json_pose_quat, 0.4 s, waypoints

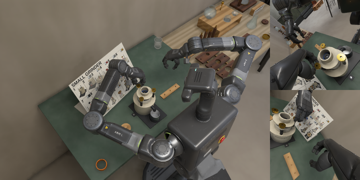R 409 -221 1001, 0 1 -100, 87 50 0, 26, tips 15 26 124, 24 67 125, 6 67 125, -10 40 66, -22 39 60. L 446 1 981, 0 0 -100, 30 95 0, 2, tips 4 -42 120, 25 -62 125, 6 -56 123, -10 -43 56, -22 -41 51. Base. Camera -160 529 2078, 44 -37 -82, -65 -76 -1
{"right": {"position": [0.409, -0.221, 1.001], "rotation": [0.002, -0.500, -0.866, -0.002], "gripper": 0.026, "thumb": [0.015, 0.026, 0.124], "index": [0.024, 0.067, 0.125], "middle": [0.006, 0.067, 0.125], "ring": [-0.010, 0.040, 0.066], "little": [-0.022, 0.039, 0.060]}, "left": {"position": [0.446, 0.001, 0.981], "rotation": [0.000, 0.153, 0.988, -0.002], "gripper": 0.002, "thumb": [0.004, -0.042, 0.120], "index": [0.025, -0.062, 0.125], "middle": [0.006, -0.056, 0.123], "ring": [-0.010, -0.043, 0.056], "little": [-0.022, -0.041, 0.051]}, "base": [0.000, 0.000, 0.000]}

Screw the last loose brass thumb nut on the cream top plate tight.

{"right": {"position": [0.408, -0.220, 1.002], "rotation": [0.001, -0.500, -0.866, -0.002], "gripper": 0.025, "little": [-0.021, 0.040, 0.059]}, "left": {"position": [0.442, 0.002, 0.982], "rotation": [-0.001, 0.171, 0.985, 0.001], "gripper": 0.000, "thumb": [0.016, -0.053, 0.117], "index": [0.022, -0.049, 0.121], "middle": [0.006, -0.050, 0.120], "little": [-0.021, -0.041, 0.051]}, "base": [0.000, 0.000, 0.001]}
